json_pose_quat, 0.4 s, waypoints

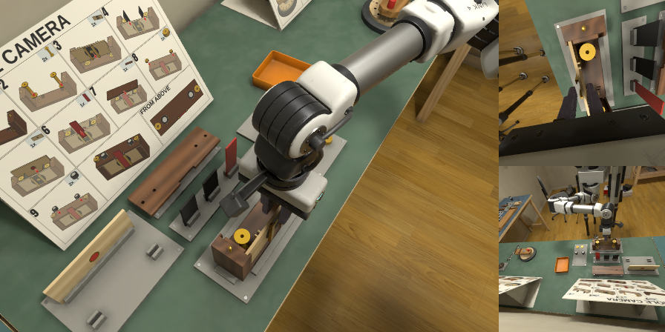R 567 226 90, 0 0 -100, 94 34 0, 20. Camera 381 416 636, 43 -31 -85, -58 -81 1
{"arm": {"position": [0.567, 0.226, 0.090], "rotation": [0.000, 0.576, 0.818, 0.000], "gripper": 0.020}}

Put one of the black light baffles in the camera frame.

{"arm": {"position": [0.592, 0.235, 0.112], "rotation": [0.000, 0.576, 0.817, 0.000], "gripper": 0.025}}
